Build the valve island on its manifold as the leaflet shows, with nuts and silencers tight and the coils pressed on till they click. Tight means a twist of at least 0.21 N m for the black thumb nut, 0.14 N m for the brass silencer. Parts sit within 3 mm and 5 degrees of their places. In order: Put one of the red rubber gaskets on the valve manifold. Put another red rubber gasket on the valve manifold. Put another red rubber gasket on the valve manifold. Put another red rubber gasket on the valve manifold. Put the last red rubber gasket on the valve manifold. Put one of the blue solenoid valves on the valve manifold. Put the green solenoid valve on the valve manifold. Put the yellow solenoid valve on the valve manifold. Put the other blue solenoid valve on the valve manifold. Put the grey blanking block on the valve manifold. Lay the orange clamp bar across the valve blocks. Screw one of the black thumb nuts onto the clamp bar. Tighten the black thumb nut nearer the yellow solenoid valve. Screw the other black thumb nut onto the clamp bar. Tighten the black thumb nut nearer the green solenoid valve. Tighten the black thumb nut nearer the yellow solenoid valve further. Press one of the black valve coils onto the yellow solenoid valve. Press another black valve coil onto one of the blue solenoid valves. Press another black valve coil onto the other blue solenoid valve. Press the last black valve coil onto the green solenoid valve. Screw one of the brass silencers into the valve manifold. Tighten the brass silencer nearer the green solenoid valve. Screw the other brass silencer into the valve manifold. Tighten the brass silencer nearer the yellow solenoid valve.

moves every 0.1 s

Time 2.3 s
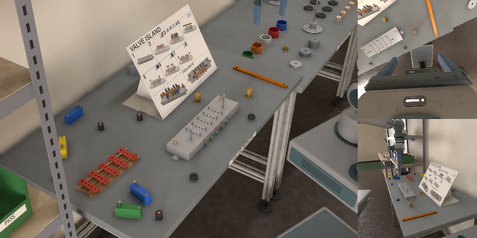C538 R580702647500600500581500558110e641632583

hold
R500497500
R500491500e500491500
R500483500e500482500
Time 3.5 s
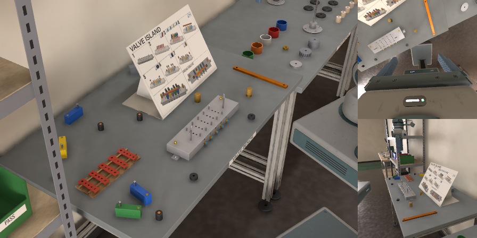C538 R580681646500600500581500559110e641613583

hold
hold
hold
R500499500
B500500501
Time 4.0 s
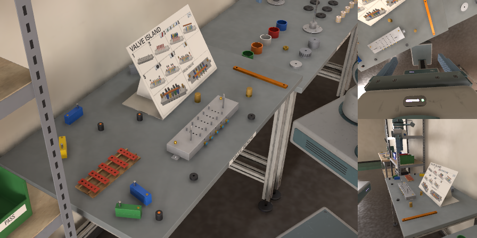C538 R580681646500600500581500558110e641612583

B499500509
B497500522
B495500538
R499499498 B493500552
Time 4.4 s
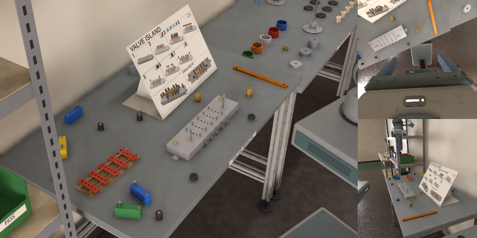C538 R576681641500600500578500563110e640612581

B492500562
B491499569
B491499574
B490499575
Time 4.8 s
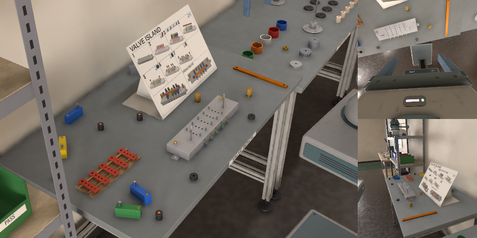C538 R563681620500600500564500577110e638612574

B491499573
B491499567
B492499559
B494500547
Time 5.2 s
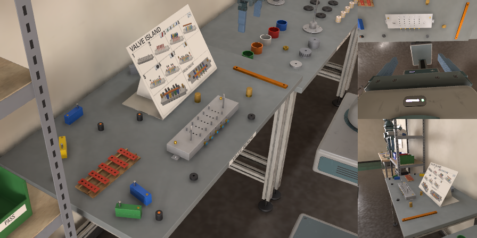C538 R555681596500600500547500588110e637612566

B496500534
B497500520
R500500502 B499500509
R501500502 B504500508
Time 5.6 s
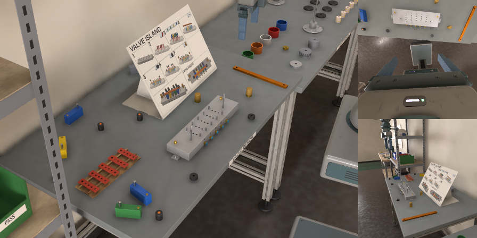C538 R554681587500600500541500591110e638612563

B510500518
R499501500 B516500532
R499500498 B521501544
B526501554
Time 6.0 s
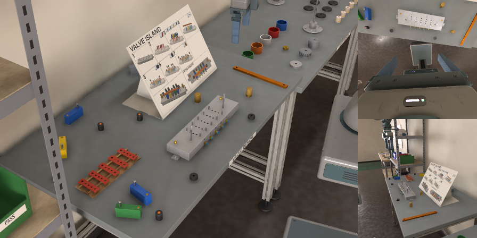C538 R546681580500600500533500594110e631612563

B530502562
B533502568
B536502574
R500500499 B538503577
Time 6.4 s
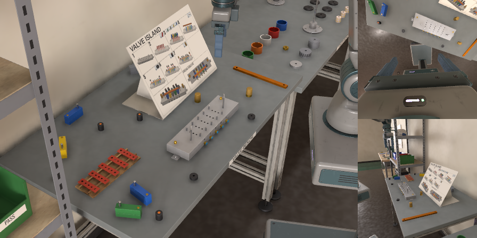C538 R529681561500600500514500599110e616612560

B539503581
B539503581
B538503578
B537503576
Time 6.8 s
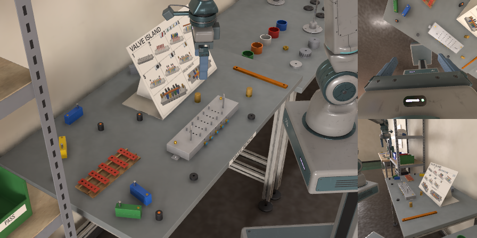C538 R515681532500600500490500600110e600612553

B535503570
B532502563
B528502554
B523502546
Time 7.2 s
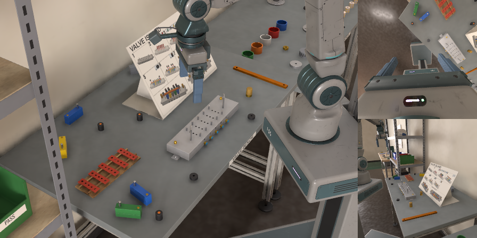C538 R508681507500600500471500596110e587612544

R500500501 B518501537
B513501525
B507501513
R500499502
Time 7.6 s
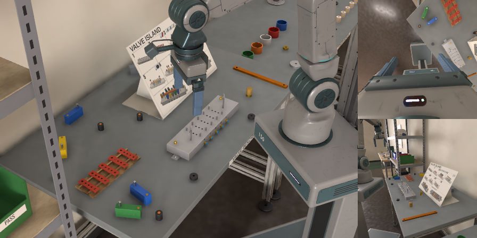C538 R506681496500600500463500593110e583612540

hold
hold
hold
hold
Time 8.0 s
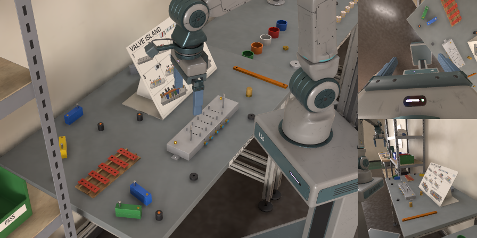C538 R506681497500600500463500593110e583612540

R500500500
hold
hold
R495510508500503500460 B500500500
R489521517500507500460
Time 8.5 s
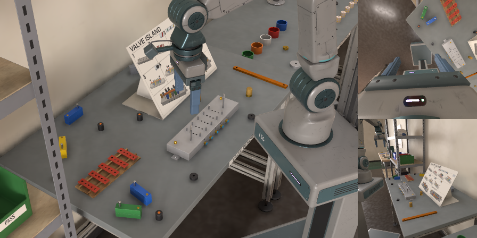C538 R505684499500600500466500594078e582612540

R482532526500511500460
R479540531500513500466
R477544534500514500500
R476545535500515500500
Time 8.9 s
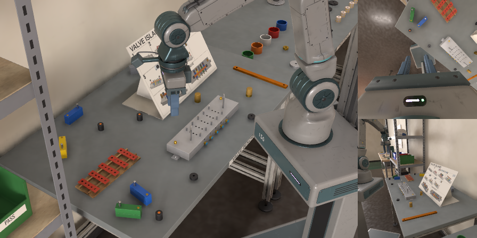C538 R498699510501600500482500598036e576613540

R476545535500515501500
R477545535500514501500
R477545535500514500500
R476545535500515500500
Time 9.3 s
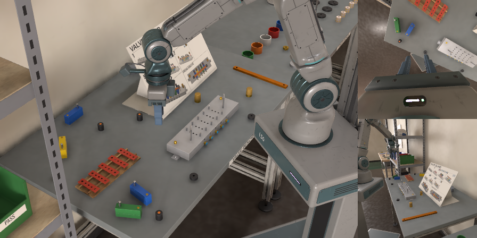C538 R488718526501600500504500600036e563617541

R475545535500515501500
R476545535500515501500
R477545536500515501500
R476545535500515500500
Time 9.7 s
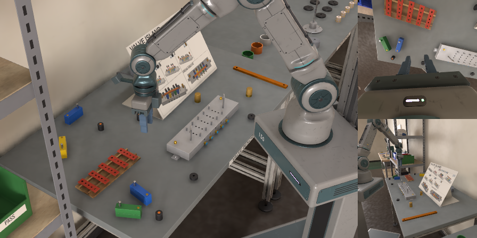C538 R476740543500600500529500596036e547626543

R476545535500514500500
R476545535501514501500
R477545535501515501500
R477544535500515501500
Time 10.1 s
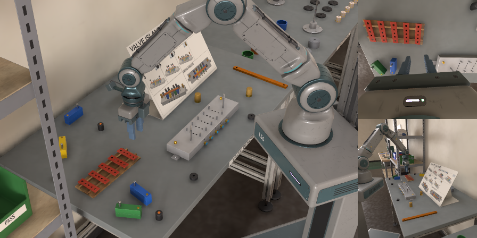C538 R466760558500600500549500587036e531639548

R478544533500514501500
R481542528500511500500
R487534518500507500500
R494524509500504501500
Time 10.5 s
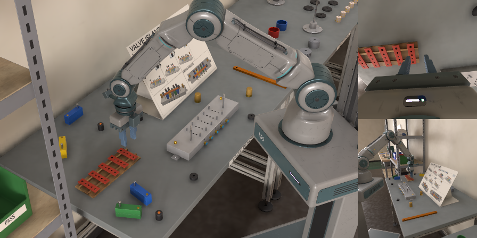C538 R459776568501600500561500579036e519654553

R498513503
R500505500
R500502499
hold
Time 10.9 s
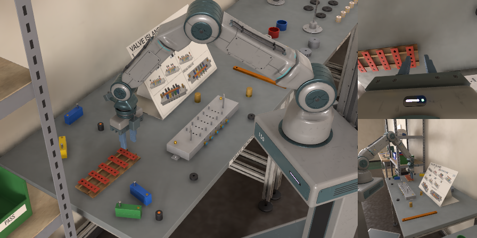C538 R459779568500600500562500579036e518656554

hold
hold
R499493491500499500500
R498489483500497500500
R498495485
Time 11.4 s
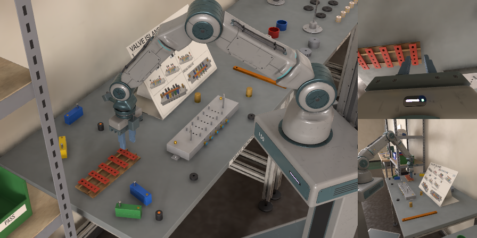C538 R458777565500600500560500580036e519655552

R499505492
R499508498
R500505499
hold
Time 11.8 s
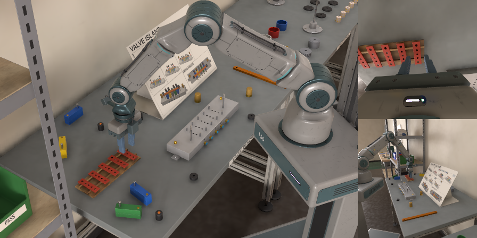C538 R458779563500600500560500580036e518656551

R500501500
R500501500
hold
hold
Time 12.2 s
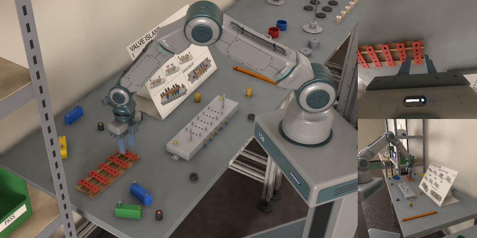C538 R458779563500600500560500580036e518656551

hold
R500505500
R500511500
R499515501
R499514501
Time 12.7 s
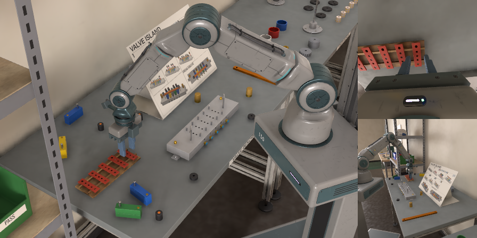C538 R458783563500600500560500580036e516659551

R500509500
hold
R500500500
R500500500500499500464
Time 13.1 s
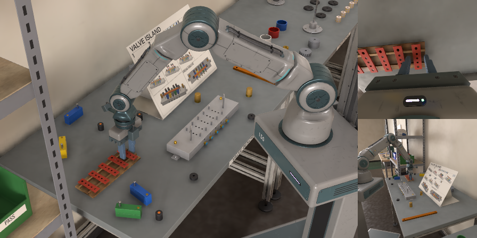C538 R458785563500600500560500580036e515660551

hold
hold
hold
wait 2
R503492502
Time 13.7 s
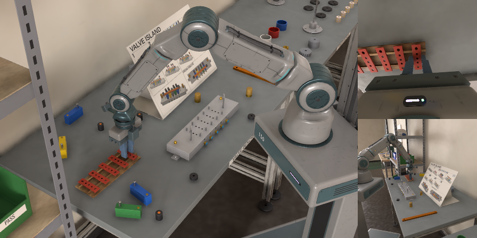C538 R458785563500600500559500581021e515660551

R508484505
R520481515
R533485524
R543488532
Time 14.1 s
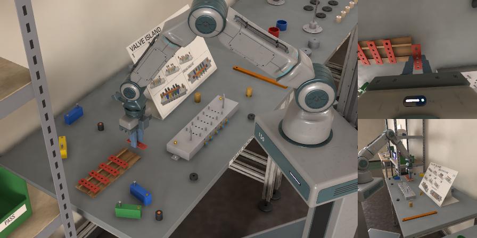C538 R468778570500600500559500581021e521652555

R548489535
R549490536
R549491536
R549491536
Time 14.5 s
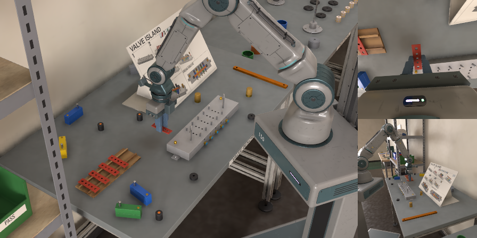C538 R489774586499600500559500581021e531641565

R549490535500499499500
R549490535
R549491536
R549491536
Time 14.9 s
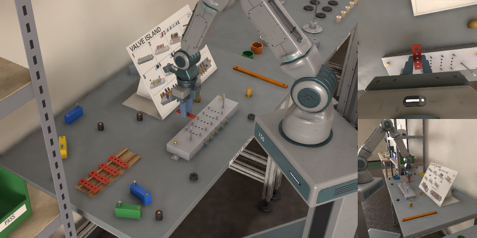C538 R508770599500600500558500581021e543634576

R549490536
R549491536
R548492534
R541497529
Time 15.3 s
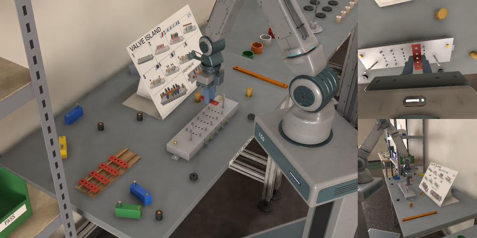C538 R529766614500600500558500581021e556629585

R531503522
R517509513
R506512506501499500500
R502510501
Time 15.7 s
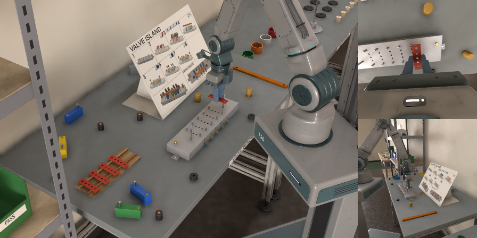C538 R537769621500600500558500582021e560630591

R501506500
hold
R500502499
R500502499
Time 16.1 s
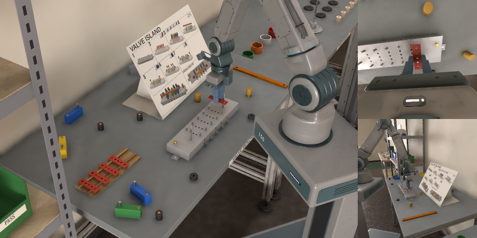C538 R537771621500600501557500582021e559631592

hold
hold
hold
R497502492499499500500
R494504486499498500500
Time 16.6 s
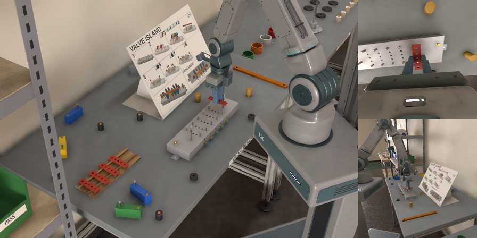C538 R537771619500600500557500582021e559632592

R494508487500498500500
R497510495
R500508500
R500505500
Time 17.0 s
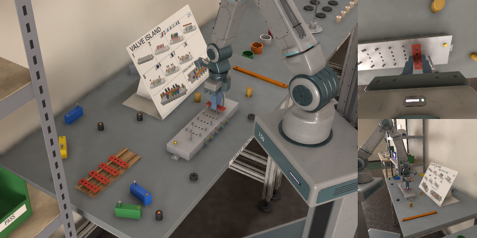C538 R536775617500600500555500583021e556634592

hold
R500501500
hold
hold
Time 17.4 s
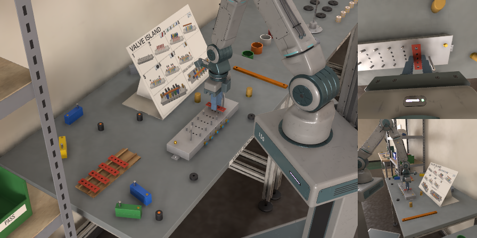C538 R535775617500600500555500583021e555634593

hold
R499500501
R499501502500499500500
R500504501
R500506500
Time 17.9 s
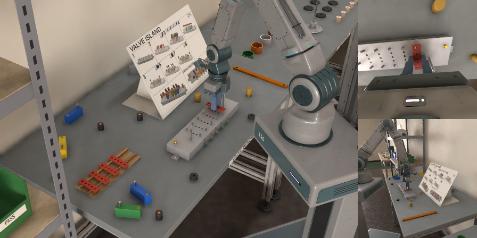C538 R535776617500600500555500584021e555635593

R500507500
R500508500
R500508500
R500507500
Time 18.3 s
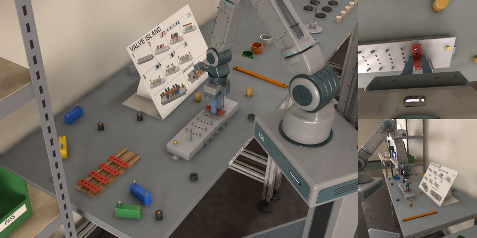C538 R535779617500600500555500584021e553637595

R500504500
hold
hold
R500500500500500500510
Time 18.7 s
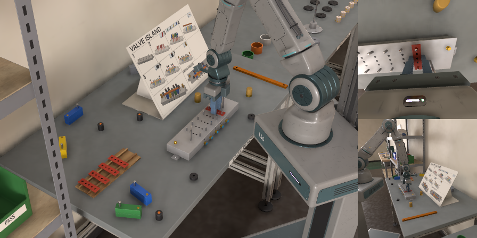C538 R535780617500600500555500584021e553638596

R500500500500500500508
hold
hold
hold
hold
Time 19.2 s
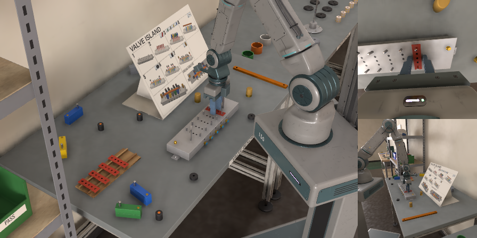C538 R535780617500600500555500584029e553638596

R498491499
R495483496
R483483485
R469489473500500499507
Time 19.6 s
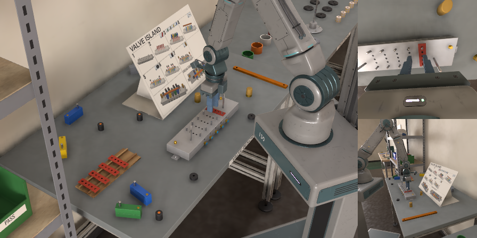C538 R530775613500600500555500584029e553634591

R456495464
R451498459500501500500
R450500458
R449500458
